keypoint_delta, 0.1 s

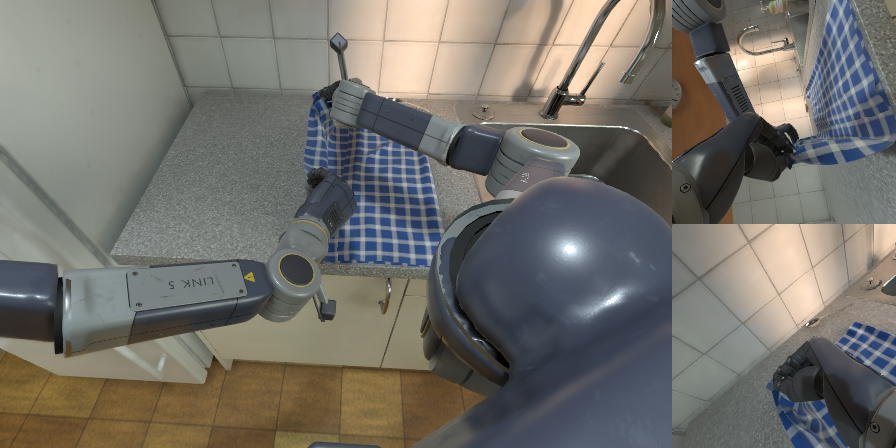R -21 430 752, -64 46 62, 74 15 65, 0, tips 16 40 125, 22 50 126, 3 49 126, -12 47 122, -28 49 109. L -31 432 418, -36 42 83, -86 20 -48, 0, tips 13 -43 122, 20 -53 126, 2 -51 126, -13 -47 122, -28 -49 109. Camera 575, 0 77 63, 100 0 0

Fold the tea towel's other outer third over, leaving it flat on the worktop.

R518497496499485509500488507t501519493i497489496m501494497r500500500l500500500 L512499493510479515513482511t507472485i499521490m503510495r500500500l500500500
